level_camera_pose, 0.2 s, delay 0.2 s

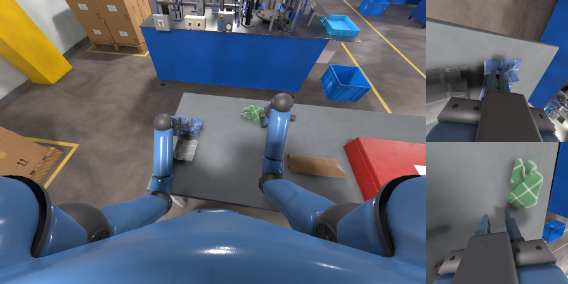R 271 588 491, 4 93 36, 12 -36 92, 35. L -184 641 491, 7 85 52, 11 -53 84, 7. Base. Head 0 58. Camera 1482, 0 85 53, 100 0 0
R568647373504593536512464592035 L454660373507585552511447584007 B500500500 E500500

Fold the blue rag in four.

L453661372507584554511446583005
